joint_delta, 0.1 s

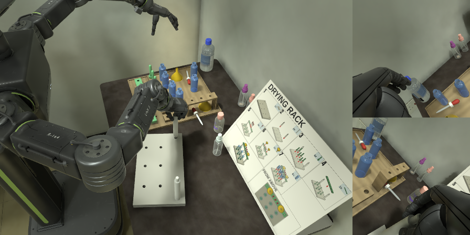R joints 102 46 -108 114 61 -57 64, 535 -123 140, -1 2 -100, 97 26 0, 11, tips 13 25 104, 20 49 106, 5 48 105, -8 36 47, -18 35 42. L joints 99 60 -84 105 70 -69 50, 580 244 264, 10 -9 -99, -99 1 -10, 81, tips 13 10 103, 18 -89 104, 3 -90 105, -11 -90 102, -24 -88 86. Torso joints 631. Base. Camera 383 -762 875, 15 65 -75, 97 -24 -1

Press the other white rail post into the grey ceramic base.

R495503500501494505503489t501514496i498492497m500493497r500499501l500500500 B500500500
